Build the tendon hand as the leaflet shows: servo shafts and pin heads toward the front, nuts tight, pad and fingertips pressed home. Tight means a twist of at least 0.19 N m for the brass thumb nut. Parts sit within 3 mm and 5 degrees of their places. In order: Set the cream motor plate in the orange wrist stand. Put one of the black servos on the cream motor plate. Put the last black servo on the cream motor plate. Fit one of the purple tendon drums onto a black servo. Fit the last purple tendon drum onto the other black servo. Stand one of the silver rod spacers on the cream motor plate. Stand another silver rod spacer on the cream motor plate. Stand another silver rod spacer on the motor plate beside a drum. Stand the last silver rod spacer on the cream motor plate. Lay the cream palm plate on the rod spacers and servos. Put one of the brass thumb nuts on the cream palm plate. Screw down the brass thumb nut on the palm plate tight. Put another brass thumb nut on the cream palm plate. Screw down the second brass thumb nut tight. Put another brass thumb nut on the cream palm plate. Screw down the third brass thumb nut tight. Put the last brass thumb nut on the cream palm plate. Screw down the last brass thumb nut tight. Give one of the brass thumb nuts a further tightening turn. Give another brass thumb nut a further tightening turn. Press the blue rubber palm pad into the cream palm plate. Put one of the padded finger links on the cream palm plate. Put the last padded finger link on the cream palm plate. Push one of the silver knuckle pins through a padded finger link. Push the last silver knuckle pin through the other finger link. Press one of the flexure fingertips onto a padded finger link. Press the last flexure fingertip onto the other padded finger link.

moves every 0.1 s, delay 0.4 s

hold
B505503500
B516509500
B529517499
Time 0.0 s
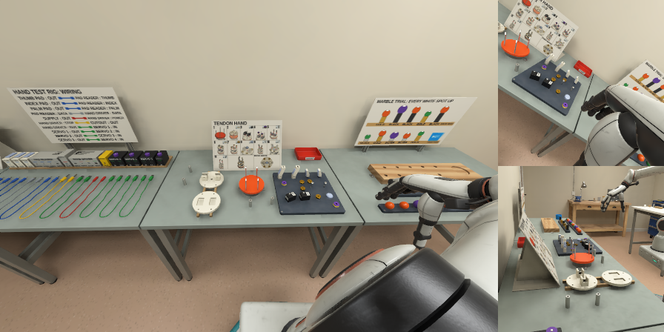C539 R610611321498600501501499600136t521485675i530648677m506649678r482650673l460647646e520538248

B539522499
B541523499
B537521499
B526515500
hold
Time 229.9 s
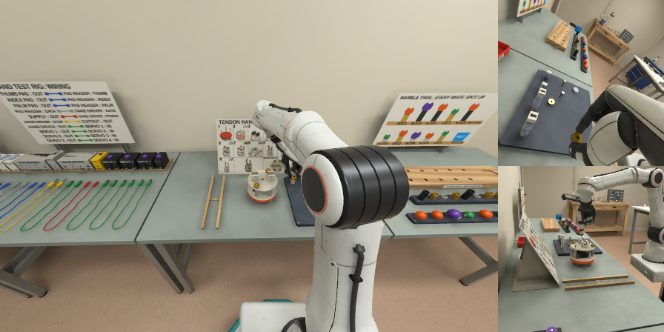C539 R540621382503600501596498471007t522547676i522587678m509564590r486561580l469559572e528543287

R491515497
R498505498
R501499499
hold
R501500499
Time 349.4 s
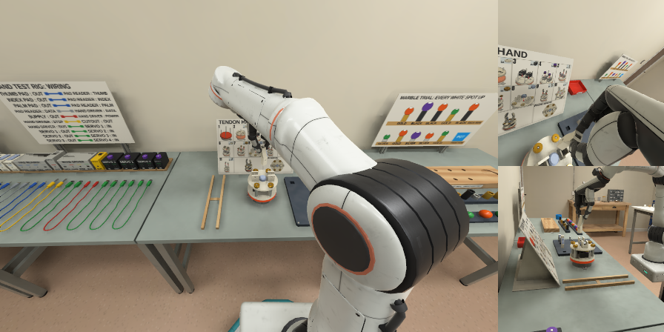C539 R510592390506600506584492553005t522548676i522583677m509564590r486561579l469559572e527539272

R498516498498516500500
hold
R501502499499501501500
R501499498499500501500
hold
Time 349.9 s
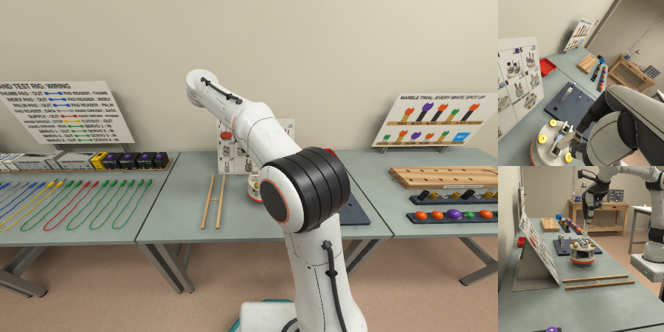C539 R501597388508600504600492504005t522548676i522583677m509564590r486561579l469559572e515546290

hold
R502505500500499500500
R502509500499498500500
R501506499
R499501498
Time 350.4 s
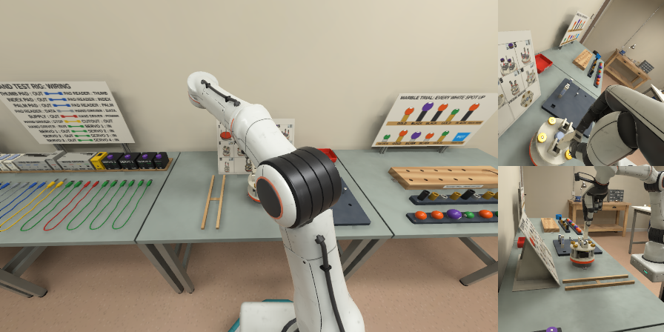C539 R500598388508600502600492501005t522548676i522583677m509564590r486561579l469559572e514548293

hold
R502500499
R503500500
R503499501
R502500501
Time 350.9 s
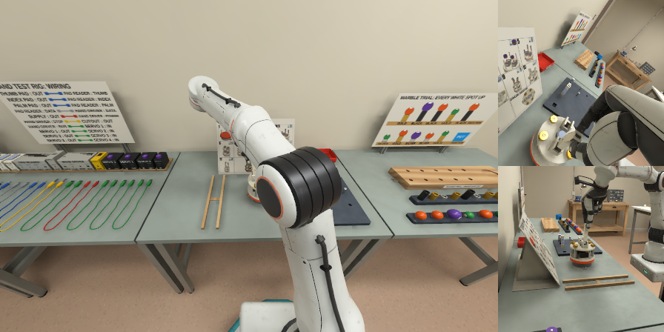C539 R500601388508600501600492502005t522548676i522583677m509564590r486561579l469559572e514548293

R501500501
R500500500
R499500499
R500502498
R501505498
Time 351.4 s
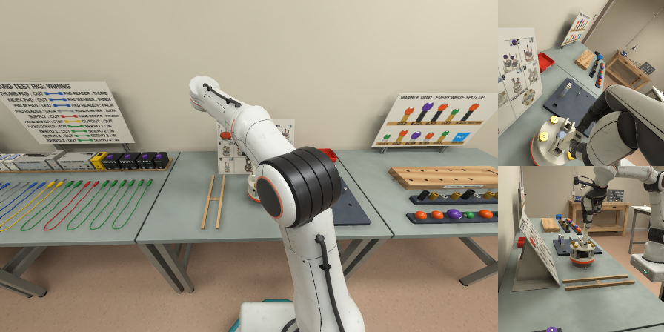C539 R501601388508600501600492502005t522548676i522583677m509564590r486561579l469559572e514548293

hold
R501505499500500500500
hold
hold
R500498498
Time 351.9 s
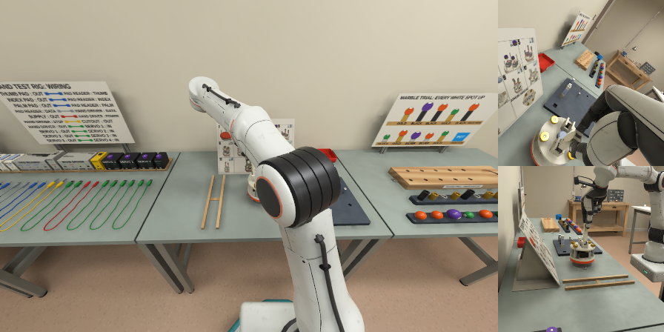C539 R500602389508600502600492502004t522548676i522583677m509564590r486561579l469559572e514548294

R500492498
R500492499
R501495499
hold
hold
hold
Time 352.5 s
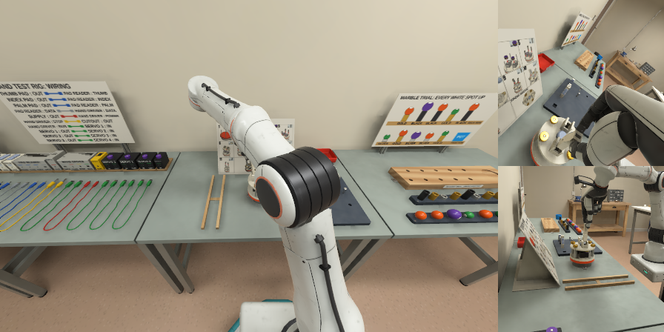C539 R500600388508600502600492502005t522548676i522583677m509564590r486561579l469559572e514548293

hold
R502498499
R503498499
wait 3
R501503498501499500500
R502506498
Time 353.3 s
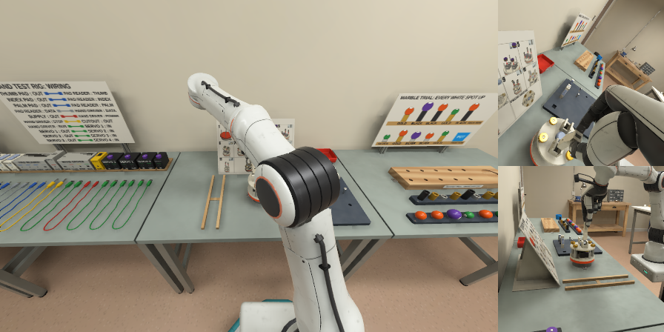C539 R501599388508600502600492502005t522548676i522583677m509564590r486561579l469559572e514548293

R501504498501499500500
R500500498
R501500498
R503500498
R504500499
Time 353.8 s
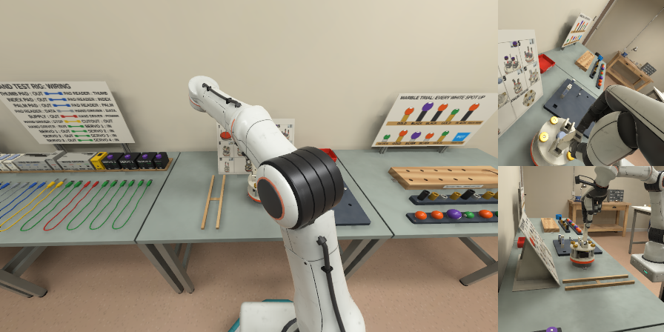C539 R501601388508600503600492503005t522548676i522583677m509564590r486561579l469559572e515548293

R503499500
R501500500
R499500500
R499499499
R499499498
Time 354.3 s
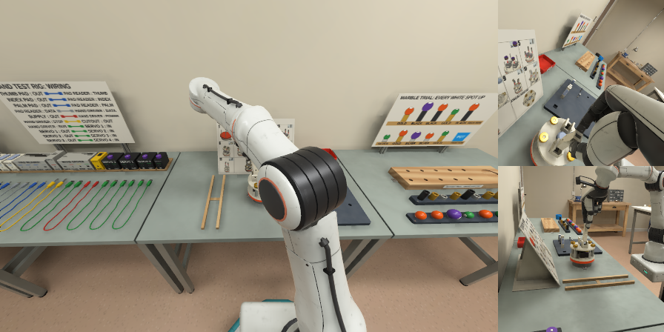C539 R501601388508600503600492504005t522548676i522583677m509564590r486561579l469559572e515547292

R500501498
R502503499
hold
hold
R501499499
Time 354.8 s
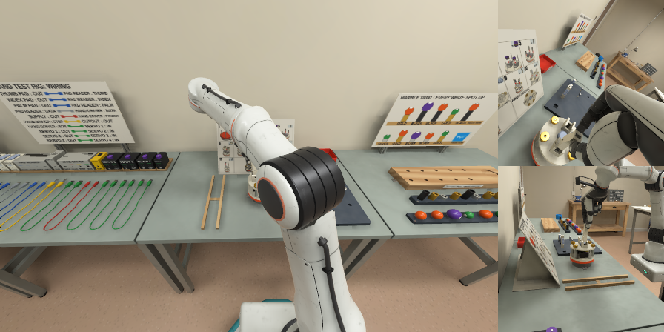C539 R500602388508600503600492504005t522548676i522583677m509564589r486561579l469559572e515547292

hold
R501500499
R502504499
R502508499500499501500
R501506498
R500501498
R501499498
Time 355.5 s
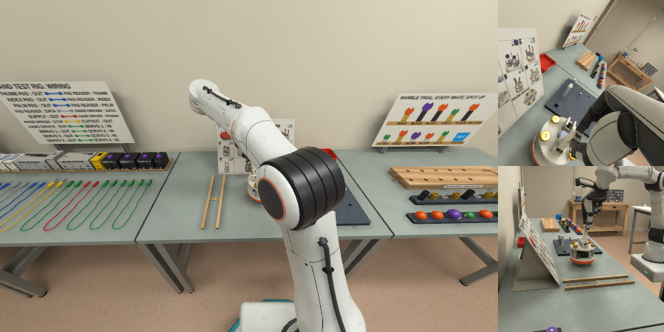C539 R501603388508600503600492504005t522548676i522583677m509564589r486561579l469559572e515547292

R503500498
R503500499
R503499501
R502499501
R501500500
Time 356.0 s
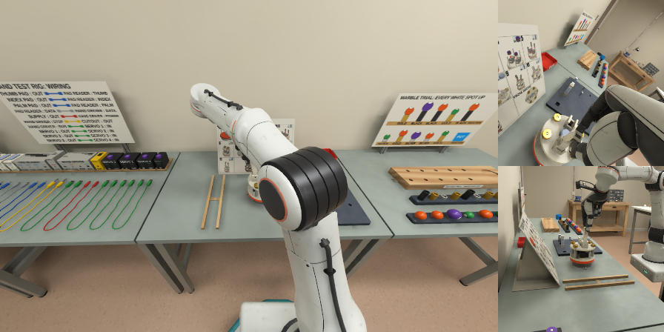C539 R501606388508600503600492505005t522548676i522583677m509564590r486561579l469559572e515547291

hold
R500500499
R500507499
R501514498
R501511498
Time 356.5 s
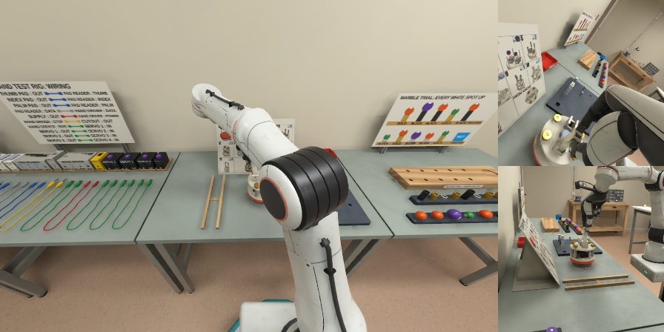C539 R501606389507600503600493505004t522548676i522583677m509564589r486561579l469559572e515547292

R501502499
hold
hold
Rt501512497i502489497
Rt500504499i500496499
